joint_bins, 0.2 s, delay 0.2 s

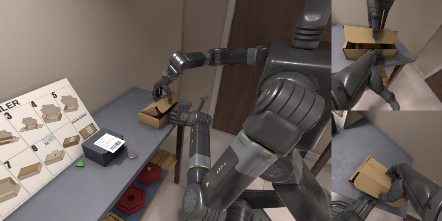R joints 76 27 -78 104 49 -91 75, 485 -60 907, -15 0 -99, 99 -4 -15, 67, tips 15 8 125, 21 89 126, 4 91 125, -12 85 122, -27 87 109. L joints 21 24 -60 121 6 -54 88, 348 -87 830, -2 -74 -67, -100 2 0, 96, tips 15 36 106, 21 -129 107, 4 -130 108, -13 -131 104, -30 -124 85. Torso joints 286. Base. Camera 97 631 1364, 40 -74 -55, -88 -48 1

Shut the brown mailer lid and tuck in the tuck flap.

127 129 128 129 126 129 129 134 128 128 128 128 126 128 128 128 128 128 128 128 128 127 128 128 128 128 128 128 128 128 255 128 128 128 128 128 128 128 128 128 128 128 128 128 128 128 128 128 128 128
